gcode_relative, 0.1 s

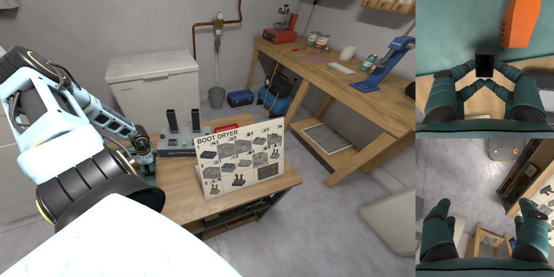R 381 -260 414, 0 0 -100, 0 100 0, 112, tips 19 -66 131, 19 66 131, -19 66 131, -19 -66 131. L 210 519 66, -6 4 -100, 64 77 0, 23, tips 19 19 130, 19 -20 131, -19 -7 127, -19 7 127. Base. Head 42 48. Camera 111 54 706, 50 45 -74, 67 -74 0

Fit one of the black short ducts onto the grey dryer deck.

T2 G91 G1 X0.2 Y0.0 Z2.2 A0.0 B0.0 C0.0 S8.2
